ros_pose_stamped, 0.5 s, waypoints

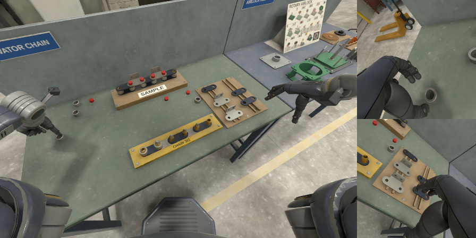R 432 -368 1042, 0 0 -100, 90 43 0, 96, tips 15 -12 123, 21 106 124, 4 106 125, -13 107 122, -28 104 102. L 409 534 922, 0 0 -100, -28 -96 0, 49, tips 15 -15 124, 24 -78 126, 7 -79 125, -10 -40 66, -22 -39 59. Base. Head 0 54. Camera 105 1 1432, 58 0 -81, 0 -100 0
right_pose: {position: {x: 0.4320, y: -0.3676, z: 1.0424}, orientation: {x: 0.534, y: 0.846, z: 0.000, w: 0.001}}
right_gripper: {position: 0.0960}
right_thumb: {thumb_x: 0.0150, thumb_y: -0.0120, thumb_z: 0.1231}
right_index: {index_x: 0.0211, index_y: 0.1056, index_z: 0.1242}
right_middle: {middle_x: 0.0040, middle_y: 0.1063, middle_z: 0.1253}
right_ring: {ring_x: -0.0125, ring_y: 0.1067, ring_z: 0.1216}
right_little: {little_x: -0.0281, little_y: 0.1044, little_z: 0.1022}
left_pose: {position: {x: 0.4092, y: 0.5337, z: 0.9224}, orientation: {x: 0.990, y: -0.142, z: -0.001, w: 0.001}}
left_gripper: {position: 0.0490}
left_thumb: {thumb_x: 0.0149, thumb_y: -0.0146, thumb_z: 0.1241}
left_index: {index_x: 0.0238, index_y: -0.0784, index_z: 0.1255}
left_middle: {middle_x: 0.0067, middle_y: -0.0787, middle_z: 0.1254}
left_ring: {ring_x: -0.0099, ring_y: -0.0400, ring_z: 0.0660}
left_little: {little_x: -0.0215, little_y: -0.0390, little_z: 0.0594}
base: {forward: 0.0000, left: 0.0000, turn_left: 0.000}
head: {pan: 0.000, tilt: 0.948}

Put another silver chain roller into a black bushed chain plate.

right_pose: {position: {x: 0.4318, y: -0.3676, z: 1.0425}, orientation: {x: 0.534, y: 0.846, z: 0.000, w: 0.001}}
left_pose: {position: {x: 0.4095, y: 0.5355, z: 0.8684}, orientation: {x: 0.990, y: -0.142, z: -0.001, w: 0.000}}
left_gripper: {position: 0.0494}
left_thumb: {thumb_x: 0.0149, thumb_y: -0.0146, thumb_z: 0.1242}
left_middle: {middle_x: 0.0067, middle_y: -0.0786, middle_z: 0.1254}
left_ring: {ring_x: -0.0099, ring_y: -0.0401, ring_z: 0.0661}
left_little: {little_x: -0.0207, little_y: -0.0392, little_z: 0.0586}
